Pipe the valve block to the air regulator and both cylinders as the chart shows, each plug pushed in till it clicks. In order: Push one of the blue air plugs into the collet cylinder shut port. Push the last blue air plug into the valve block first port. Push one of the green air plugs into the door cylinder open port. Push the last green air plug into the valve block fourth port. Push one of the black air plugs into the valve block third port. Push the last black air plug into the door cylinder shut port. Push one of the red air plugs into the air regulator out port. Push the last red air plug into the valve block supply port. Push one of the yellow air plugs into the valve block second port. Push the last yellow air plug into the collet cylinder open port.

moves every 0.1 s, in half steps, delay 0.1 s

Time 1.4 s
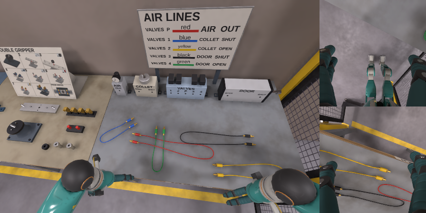C558 R562656255500600500404500474126t500425646i512574647m488574647e603580195 L441656263500600500596500527126t500575645i512426647m488426647e407619200

hold
R500492500e495490497 L500492500
R500478500e485466489 L500476500502500500500e503476495
R500460498502500502500e478442484 L502456498e508454490
R500446498e475428481 L502444498502500502500e513440487
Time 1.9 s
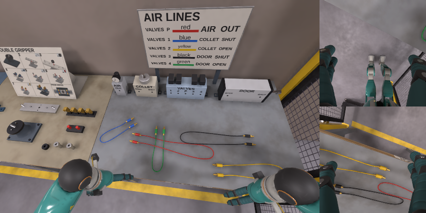C558 R562651255500600501404500473126t500425646i512574647m488574647e601573193 L441650263500600501596500527126t500575645i512426647m488426647e408613199

R502436498502500500500e471424480 L500434498502500502500e517432486
R502444498502500500500e478436482 L500442498e519436485
R500454500e492452490 L500452498e521444485
R500458500e501462496 L500458500e523446485
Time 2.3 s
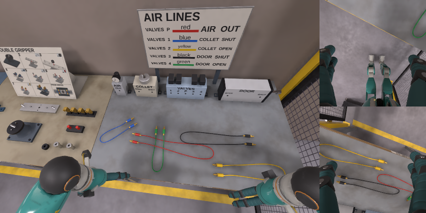C558 R562638254500600502404500474126t500425646i512574647m488574647e596559190 L441637263499600502596500527126t500575645i512426647m488426647e412600196

R500460500e505470497 L502458502502500500500e529446483
R502466500e508476498 L500466500e535452482
R500472500e506484501 L500474500498500500500e549454481
R498486502498500500500e501492506 L500490502e566464483
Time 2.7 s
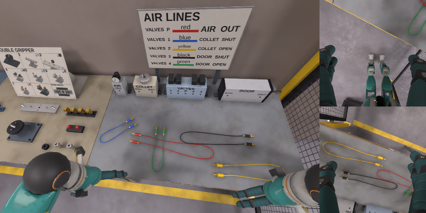C558 R562630254500600502404500473126t500425646i512574647m488574647e597555190 L441629263500600502596500527126t500575645i512426647m488426647e417591193

R501506504496500499500e496506511 L499514504496500499500e558488493
R501512504e498508509 L497518505
hold
hold
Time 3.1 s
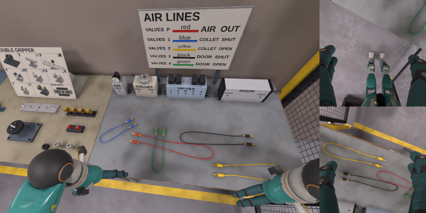C558 R562631255500600499404500473126t500425646i512574647m488574647e597555192 L441632264500600499596500527126t500575645i512426647m488426647e429587191

hold
hold
B503501498
B511504493
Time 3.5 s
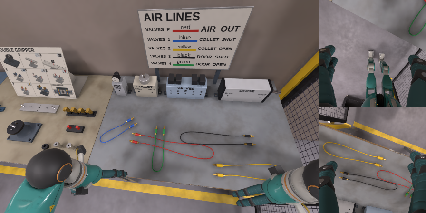C558 R562631255500600500404500474126t500425646i512574647m488574647e597555191 L441631264500600500596500526126t500575645i512426647m488426647e428587192

B521507487
B531510482
B539512477
L499500504 B546515472
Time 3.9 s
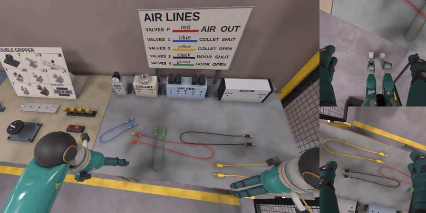C558 R562631263500600500402500479126t500425646i512574647m488574647e593555198 L441631278500600500598500522126t500575645i512426647m488426647e425587206

B553517468
B558518465
B562518462
B565519461
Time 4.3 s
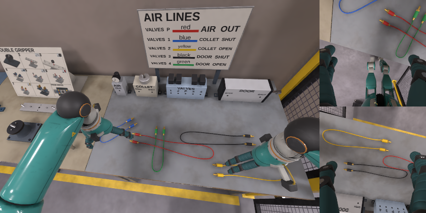C558 R562631278500600500401500489126t500425646i512574647m488574647e587555210 L444631306500600500599500511126t500575645i512426647m488426647e421587236

B566520460
B565520460
B563519461
B560518464
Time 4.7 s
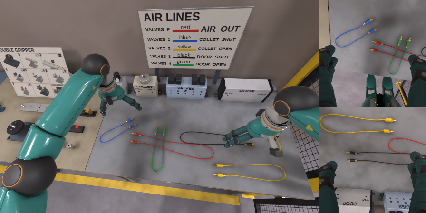C558 R565631296500600500400500501126t500425646i512574647m488574647e582555225 L451631338500600500600500499126t500575645i512426647m488426647e420587271

B556517467
B550516470
B543514474
B535511478
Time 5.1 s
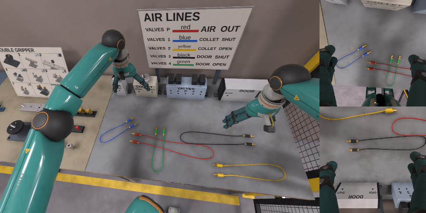C558 R569631310500600500401500510126t500425646i512574647m488574647e579555238 L459631362500600500599500490126t500575645i512426647m488426647e421587299

B526508483
B517505489
hold
hold
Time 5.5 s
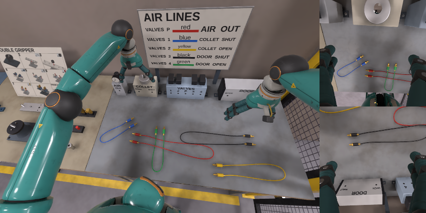C558 R571631315500600500401500514126t500425646i512574647m488574647e578555242 L463631371500600500599500486126t500575645i512426647m488426647e423587308

hold
hold
hold
hold
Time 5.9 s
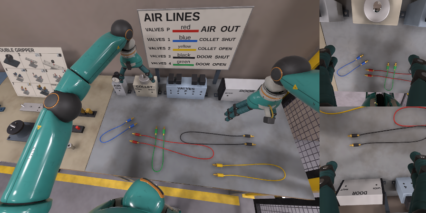C558 R571630314500600500401500514126t500425646i512574647m488574647e578555242 L463631370500600500599500486126t500575645i512426647m488426647e423586308

hold
hold
hold
hold
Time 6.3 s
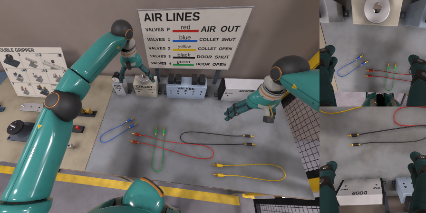C558 R571630314500600500401500514126t500425646i512574647m488574647e578555242 L463631370500600500599500486126t500575645i512426647m488426647e423587308

E501500
E514508
E541524
E575545
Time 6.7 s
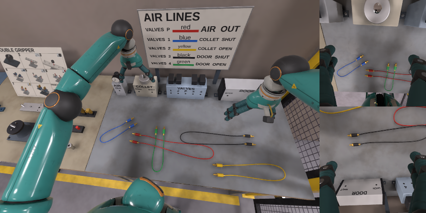C558 R571631314500600500401500514126t500425646i512574647m488574647e578555242 L463631370500600500599500486126t500575645i512426647m488426647e423587308

E603561
E617569
E612566
E588552
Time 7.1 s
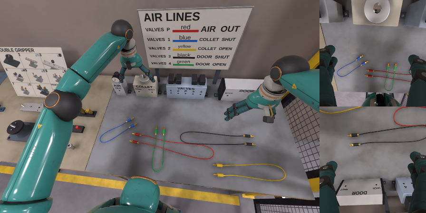C558 R571631314500600500401500514126t500425646i512574647m488574647e578555242 L463631370500600500599500486126t500575645i512426647m488426647e423587308

E554532
hold
hold
hold
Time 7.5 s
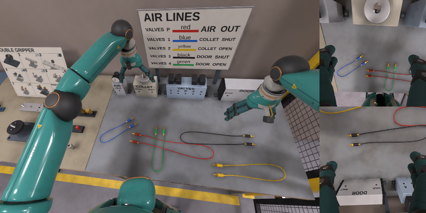C558 R571631314500600500401500514126t500425646i512574647m488574647e578555242 L463631370500600500599500486126t500575645i512426647m488426647e423587308

hold
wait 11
L498498498500496500500t500495500i500505500m500505500
L498498496500492500500t500488500i500512500m500512500
L496504496500490498500t500488500i500512500m500512500
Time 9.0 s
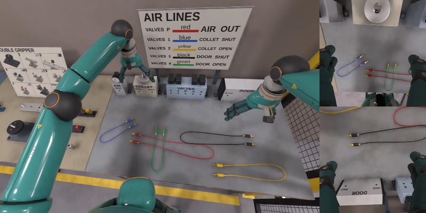C558 R571631314500600500401500514126t500425646i512574647m488574647e578555242 L463631370500600500599500488126t500574646i512427647m488427647e423586308

L496508494498486498500t500490500i500511500m500511500
L495512492498482500500t500493500i500511500m500511500
L493514489498478500500t500494500i500511500m500511500
L491516489498474498500t500494500i500511500m500511500
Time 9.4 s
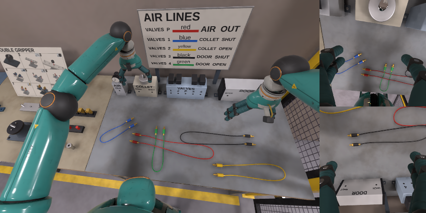C558 R571631314500600500401500514126t500425646i512574647m488574647e578555242 L462632369501600500600499498102t500561646i512442647m488442647e419587309

L489516489498472498500t500494500i500511500m500511500
L489518487496470498500t500493500i500511500m500511500
L491518487496468498500t500492500i500511500m500511500
L491518487498468498500t500492500i500512500m500512500
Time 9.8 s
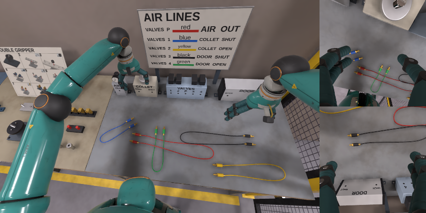C558 R571631314500600500401500514126t500425646i512574647m488574647e578555242 L459636366502600498598498522079t500552646i512456647m488456647e410590310

L489518487498470498500t500491500i500512500m500512500
L489518487496470496500t500491500i500512500m500512500
L489520487496468496500t500491500i500512500m500512500
L489518487496468498500t500490500i500513500m500513500
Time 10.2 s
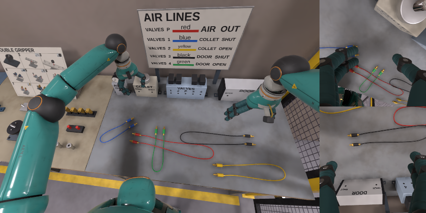C558 R571630314500600500401500514126t500425646i512574647m488574647e578555242 L458640363505600497591497541059t500544646i512468647m488468647e405592310

L489518485496470500500t500488500i500506500m500506500
L489518485498468498500t500488500i500506500m500506500
L491520487498468498500t500487500
L489520487496470498500t500496499i500505499m500505499
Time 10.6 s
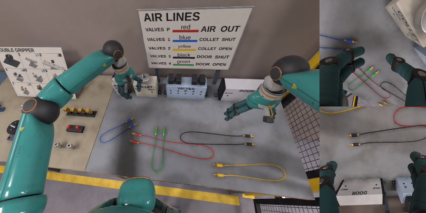C558 R571631314500600500401500514126t500425646i512574647m488574647e578555242 L455644360507600497576496565034t500529646i512479647m488479647e397595309

L491518487496470498500t500487495i500511496m500511496
L489518487496468498500t500497499i500502499m500502499
L489518487496468498500t500489497i500505498m500505498
L489518487498468498500t500502502i500494502m500494502
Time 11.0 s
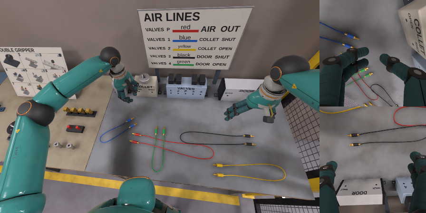C558 R571631314500600500401500514126t500425646i512574647m488574647e578555242 L453648357509599496562497579016t500519643i512486645m488486645e393597309

L489520485498470498500t500501502
L489518485496470498500
L489518487496468498500
L489518487498468498500
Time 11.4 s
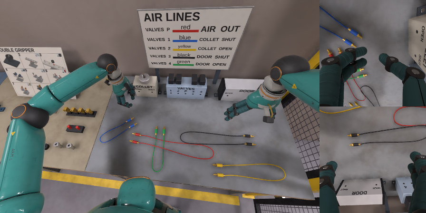C558 R571631314500600500401500514126t500425646i512574647m488574647e578555242 L451652354512599497541498591022t500520645i512481646m488481646e387599307

L491520487498468498500
L489520487496468498500
L489518487496470498500
L489518487496470498500
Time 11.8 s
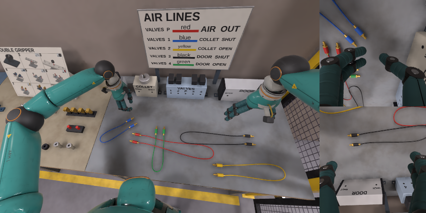C558 R571631314500600500401500514126t500425646i512574647m488574647e578555242 L448656351514599498515500599023t500520646i512481647m488481647e381601305

L491518485498470498500
L489518485498468498500
L489518487496468498500
L489520487496468498500
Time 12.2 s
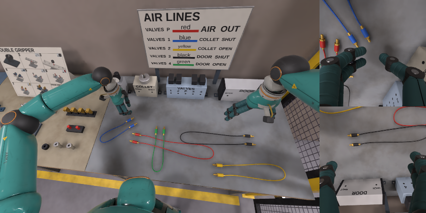C558 R571630314500600500401500514126t500425646i512574647m488574647e578555242 L446660348516599500491501600023t500520646i512481647m488481647e376603303

L489518487496470498500
L489520485496470498500
L491518487498470498500
L491516489498474498500
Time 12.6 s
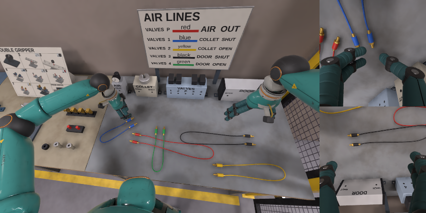C558 R571631314500600500401500514126t500425646i512574647m488574647e578555242 L444665345518598501469504595023t500520646i512481647m488481647e372605301

L493514489498478498500
L493512491498480500500
L494510494498484500500
L496508496498488500500
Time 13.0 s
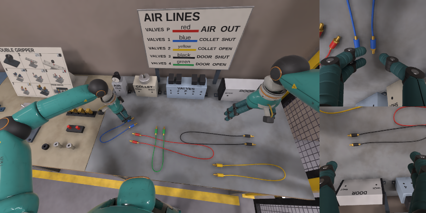C558 R571631314500600500401500514126t500425646i512574647m488574647e578555242 L442667343518598503455506589023t500520646i512481647m488481647e370605300

L498504496500492500500
L498502498500496500500
hold
hold
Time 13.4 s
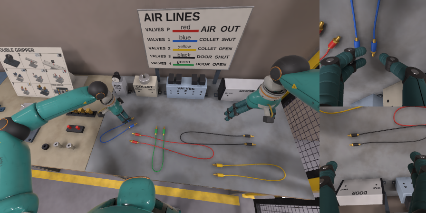C558 R571630314500600500401500514126t500425646i512574647m488574647e578555242 L442668342518598504449506586023t500520646i512481647m488481647e369606299

hold
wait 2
L500504498
hold
L500502500
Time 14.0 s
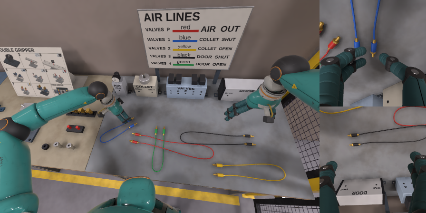C558 R571631314500600500401500514126t500425646i512574647m488574647e578555242 L442669342518598504449506586023t500520646i512481647m488481647e369606299

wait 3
L500502500
L500506500
L500510500
L500512500
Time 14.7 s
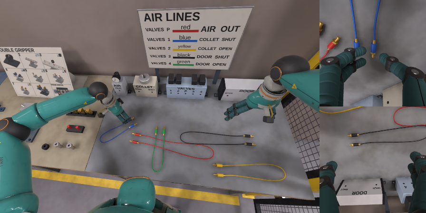C558 R571631314500600500401500514126t500425646i512574647m488574647e578555242 L442670342518598504449506586023t500520646i512481647m488481647e369607299

L500512500
L500512500
L500512500
L500512498498500498500
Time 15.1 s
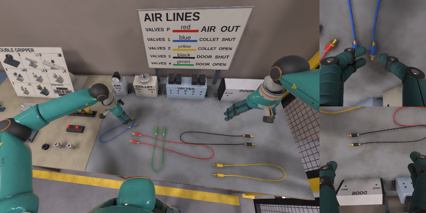C558 R571631314500600500401500514126t500425646i512574647m488574647e578555242 L442672342518598504449506586023t500520646i512481647m488481647e369608300

L500512498
L502512500
L502512500
L500512500
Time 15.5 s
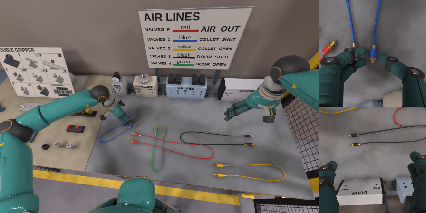C558 R571630314500600500401500514126t500425646i512574647m488574647e578555242 L442675342519598503449507586023t500520646i512481647m488481647e369609299

L498510500
L500512500
L500512500
L500512500
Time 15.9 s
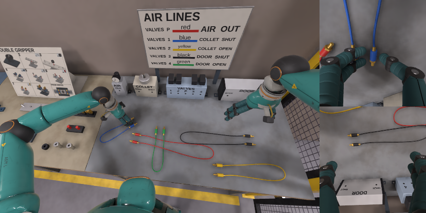C558 R571630314500600500401500514126t500425646i512574647m488574647e578555242 L442677342519598503449507586023t500520646i512481647m488481647e369610299

L500508500
L500504500
Lt500501500
hold
hold
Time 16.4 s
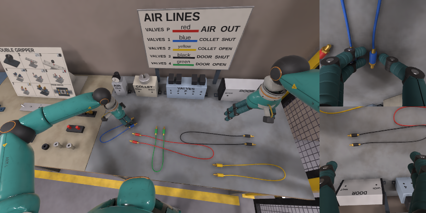C558 R571631314500600500401500514126t500425646i512574647m488574647e578555242 L442678342519598503449507586022t500520645i512481647m488481647e369611299

hold
L500504500t500496500i500505500m500505500
hold
Li500505500m500505500
Lt500496500i500505500m500505500
Lt500495500i500505500m500505500
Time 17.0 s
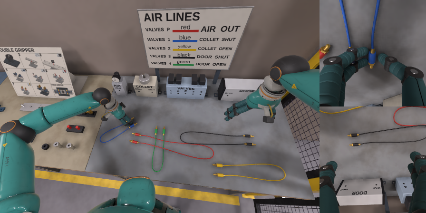C558 R571631314500600500401500514126t500425646i512574647m488574647e578555242 L442678343519598504449507586016t500518645i512485647m488485647e369611299

L502504496i500505500m500505500
Lt500495500
Lt500497499i500502499m500502499
Lt500494497i500504498m500504498
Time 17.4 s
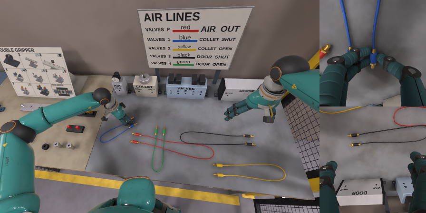C558 R571631314500600500401500514126t500425646i512574647m488574647e578555242 L442678343519598504449507586009t500515646i512489647m488489647e369611299

Lt500493497i500505498m500505498
hold
hold
hold
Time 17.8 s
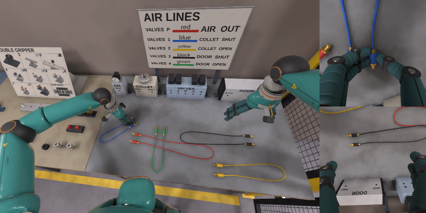C558 R571631314500600500401500514126t500425646i512574647m488574647e578555242 L442678342519598503449507586007t500514645i512490646m488490646e369611299

hold
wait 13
L500498498
L500492498
L500486500
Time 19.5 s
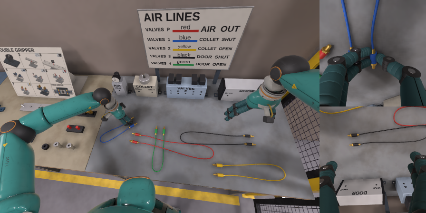C558 R571631314500600500401500514126t500425646i512574647m488574647e578555242 L442678342519598503449507586006t500514645i512490646m488490646e369611299

L500484500
L500486500
L500488500
hold
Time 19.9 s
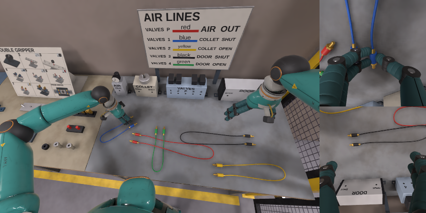C558 R571630314500600500401500514126t500425646i512574647m488574647e578555242 L442675342519598503449507586006t500513645i512490646m488490646e369609299

hold
hold
L506498502500498500500
L510496503500494500500
L516494505500490500500
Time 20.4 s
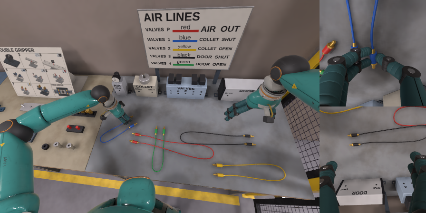C558 R571630314500600500401500514126t500425646i512574647m488574647e578555242 L443674342519598503448507585006t500513645i512490646m488490646e370609300

L520492506498488498500
L523490508498484498500
L527490510498482498500
L529490514498480496500
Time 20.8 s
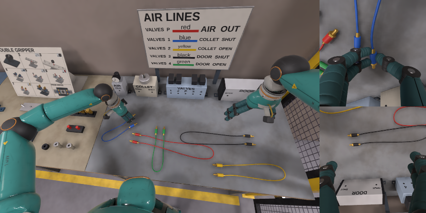C558 R571630314500600500401500514126t500425646i512574647m488574647e578555242 L447672344520598504440509579006t500513645i512490646m488490646e373609302

L529490514498480496500
L527490514498480498500
L527490516498480498500
L527492516500480496500
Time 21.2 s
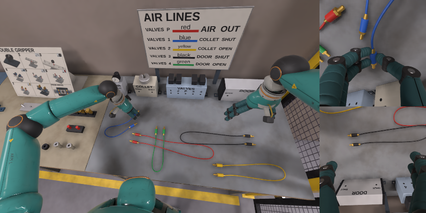C558 R571630314500600500401500514126t500425646i512574647m488574647e578555242 L453670347521598506429511569006t500513645i512490646m488490646e379609304

L527492516500480496500
L525494518498480498500
L525496518498482498500
L523498518498482496500
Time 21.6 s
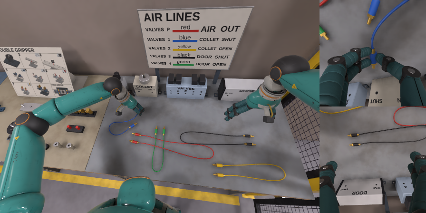C558 R571630314500600500401500514126t500425646i512574647m488574647e578555242 L459669351522597508419514558006t500513645i512490646m488490646e384609306

L523498520498480496500
L522498522498480496500
L522498522498480498500
L520498524500480498500
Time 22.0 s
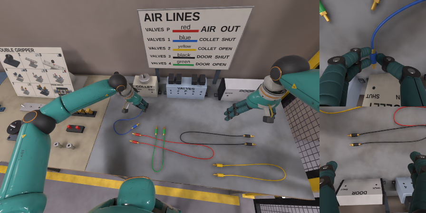C558 R571630314500600500401500514126t500425646i512574647m488574647e578555242 L464668355524597510412517545006t500513645i512490646m488490646e389609308

L520498524500480498500
L520500526498480496500
L520498526498480496500
L518498527498482498500
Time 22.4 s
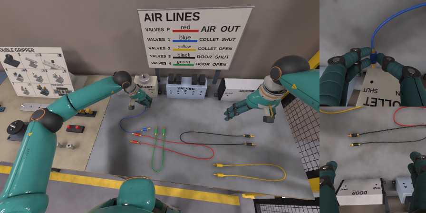C558 R571630314500600500401500514126t500425646i512574647m488574647e578555242 L468668360524596512407519533006t500513645i512490646m488490646e394610309

L518498527500484498500
L516500523
L512500521
L509500517500500500500
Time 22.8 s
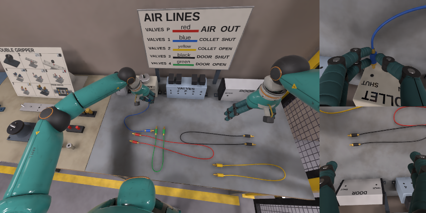C558 R571631314500600500401500514126t500425646i512574647m488574647e578555242 L472668366524596514405520522006t500513645i512490646m488490646e400610310

L507500513
hold
hold
L500500500
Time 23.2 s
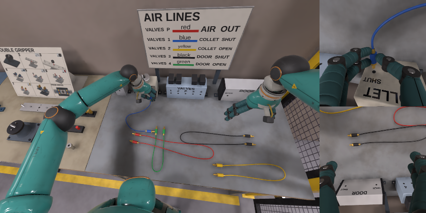C558 R571631314500600500401500514126t500425646i512574647m488574647e578555242 L473668368524596514405520522006t500513645i512490646m488490646e404610310

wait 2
L500500502
L502500506500498500500
L502500506
L502500506
